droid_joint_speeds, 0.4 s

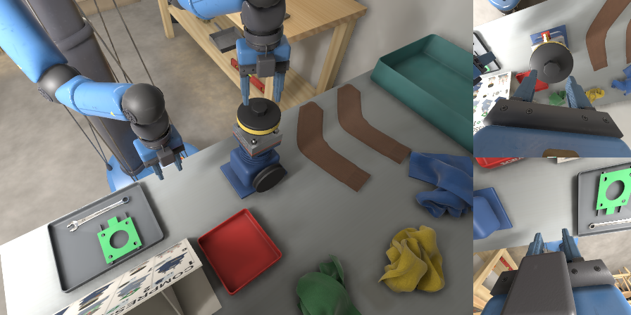R joints 1 11 102 0 -113 25, 492 -226 1010, 0 0 -100, -45 -89 0, 40. L joints -24 50 68 0 -113 -29, 643 -40 1179, 7 -3 -100, 80 60 4, 58. Torso joints 829. Base. Camera 827 -452 1589, -29 49 -82, 86 51 0

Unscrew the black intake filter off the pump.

[0.01, 0.01, -0.02, 0.01, 0.01, -0.01, 0.58, -0.01, 0.02, -0.04, 0.00, 0.02, 0.00, 0.38, 0.000, 0.000, 0.000, 0.000]
